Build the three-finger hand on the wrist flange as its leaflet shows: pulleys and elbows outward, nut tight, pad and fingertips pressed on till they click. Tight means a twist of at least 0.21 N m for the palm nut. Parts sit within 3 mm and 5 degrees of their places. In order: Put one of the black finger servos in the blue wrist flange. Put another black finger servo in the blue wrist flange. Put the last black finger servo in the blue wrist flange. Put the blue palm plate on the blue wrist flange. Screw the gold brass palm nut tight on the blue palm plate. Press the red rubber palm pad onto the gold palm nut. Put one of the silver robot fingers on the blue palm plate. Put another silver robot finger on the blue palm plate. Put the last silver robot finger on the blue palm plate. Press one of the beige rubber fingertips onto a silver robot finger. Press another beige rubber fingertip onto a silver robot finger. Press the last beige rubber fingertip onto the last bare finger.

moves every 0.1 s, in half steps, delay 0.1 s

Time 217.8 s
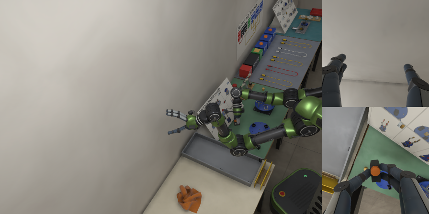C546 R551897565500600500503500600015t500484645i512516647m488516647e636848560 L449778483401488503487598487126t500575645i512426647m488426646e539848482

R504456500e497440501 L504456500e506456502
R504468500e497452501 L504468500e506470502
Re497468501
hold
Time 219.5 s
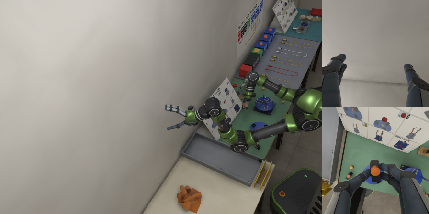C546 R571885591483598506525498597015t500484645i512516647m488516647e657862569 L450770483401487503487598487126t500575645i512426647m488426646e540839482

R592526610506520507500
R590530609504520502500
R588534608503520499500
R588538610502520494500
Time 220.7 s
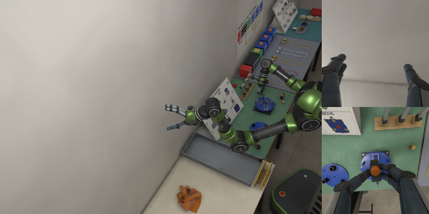C546 R608905639499600503554498584015t500484645i512516647m488516647e675865588 L449770483401488503487598487126t500575645i512426647m488426646e540839482

R504502500
hold
hold
Rt500508498i500490496m500490496
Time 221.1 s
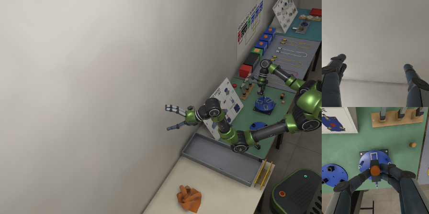C546 R609907640501600502556498583015t500484645i512516647m488516647e675864589 L449770483401487503487598487126t500575645i512426647m488426646e540839482

hold
R503498499502500501500
R502498496504500502500
R500520496504498502500t500510496i500492497m500492497
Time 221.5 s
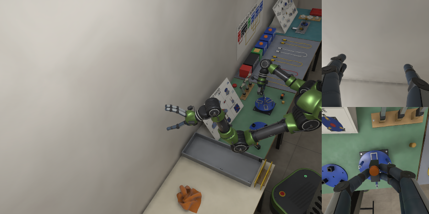C546 R609907640501600502556498583015t500483646i512515646m488515646e675864588 L449770483401488503487598487126t500575645i512426647m488426646e540839482

R500560496
R502586496501500498500
R503588499499500497500
R503568499
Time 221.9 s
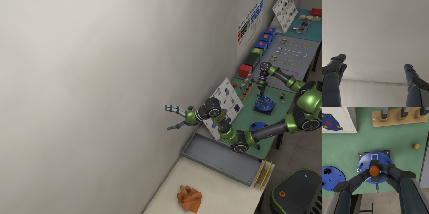C546 R608914639501600503555497583015t500483645i512515646m488515646e675865587 L449770483401487503487598487126t500575645i512426647m488426646e540839482

R503548499
R503530499
R503518497
R503510499
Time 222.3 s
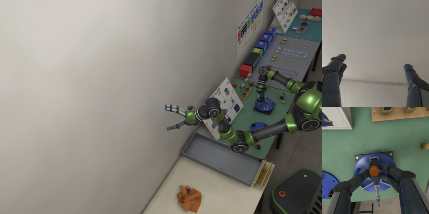C546 R608924639502600503555497583015t500483645i512515646m488515646e675865587 L449770483401488503487598487126t500575645i512426647m488426646e540839482

R503506499
hold
hold
hold
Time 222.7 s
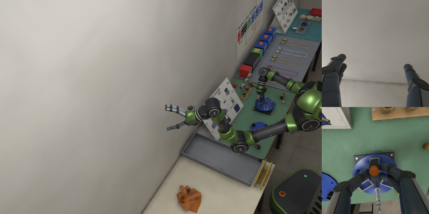C546 R608926639502600503555496583015t500483645i512515646m488515646e675865587 L449770483401487503487598487126t500575645i512426647m488426646e540839482

R504500500495500502500
R504504500492502503500
R504506500492502503500
R504508500
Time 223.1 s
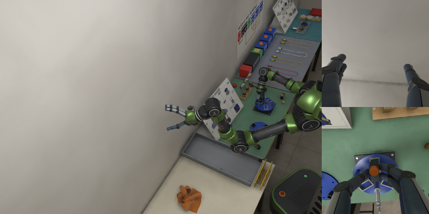C546 R609926639501600500556499583015t500483645i512515646m488515646e675865588 L449770483401488503487598487126t500575645i512426647m488426646e540839482

R502512501
R503514499
R503514499
R503510499
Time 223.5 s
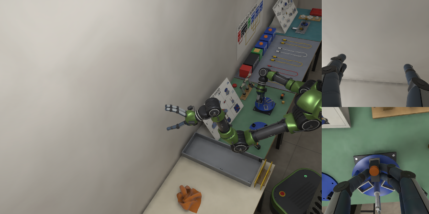C546 R609929639500600499556501583015t500483645i512515646m488515646e675864589 L449770483401488503487598487126t500575645i512426647m488426646e540839482

R503506499
hold
hold
Rt500508497i500494498m500495498
Rt500503499i500498499m500498499
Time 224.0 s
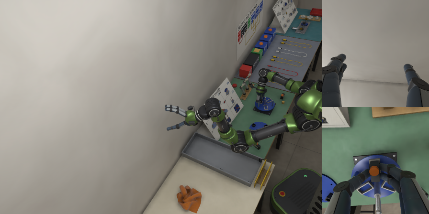C546 R608930639501600499556500583015t500483645i512515646m488515646e675864589 L449770483401487503487598487126t500575645i512426647m488426646e540839482

Rt500499500i500501500m500501500
Rt500498500i500502500m500502500
Rt500497500i500503500m500503500
Rt500496500i500504500m500505500
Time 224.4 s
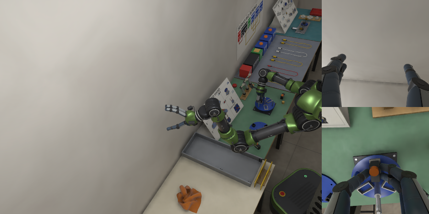C546 R608930639501600500556500583018t500481646i512517646m488516646e675864589 L449770483401488503487598487126t500575645i512426647m488426646e540839482

Rt500493500i500507500m500510500
Rm500511501
Rm500513501
Rm500513501
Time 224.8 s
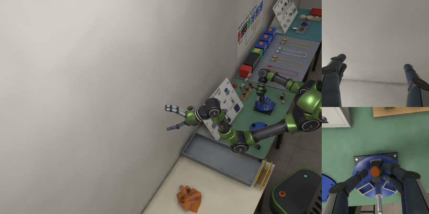C546 R608930639501600500556500583029t500475645i512523646m488519646e674864589 L449770482401488503487598487126t500575645i512426647m488426646e540839482

Rm500513501
Rm500513501
Rm500514501
Rm500514501
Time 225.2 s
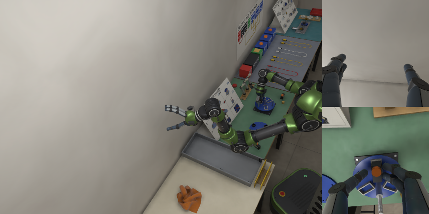C546 R608930638501600500556500583031t500475645i512524646m488521646e674864589 L449770482401488503487598487126t500575645i512426647m488426646e540839482

R508500506m500515501
Rt500498500m500515501
Rm500515501
R510480507m500516501
R510444507499504502500
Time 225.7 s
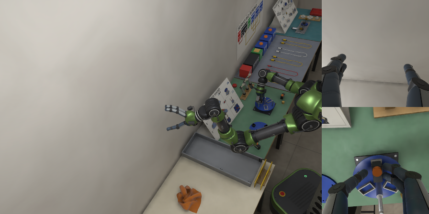C546 R608930638501600500556500583032t500474645i512524646m488523646e674864589 L449770482401488503487598487126t500575645i512426647m488426646e540839482

R523410512499522502500m500516501
R546392515499550502500t500501500
R573402518498576499500t500501500m500510501
R598430520498590499500m500493500
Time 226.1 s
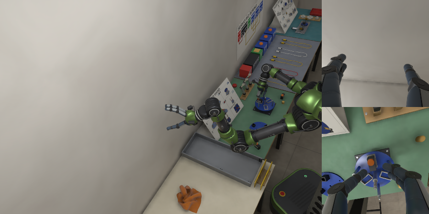C546 R612916641500600500569500572040t500473645i512524646m488537647e678867587 L450770483401487503487598487126t500575645i512426647m488426646e540839483

R615462526500598500500m500488499
R627494529500600500500m500488499
R630520532500602500500
R632538533500602500500
